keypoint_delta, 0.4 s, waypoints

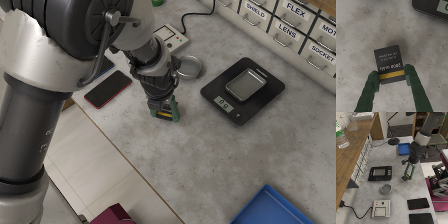R -7 754 483, 7 98 20, 96 -1 -29, 45. Camera 808, 0 84 54, 100 0 0

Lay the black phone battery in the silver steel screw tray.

R621486527483500477476499533
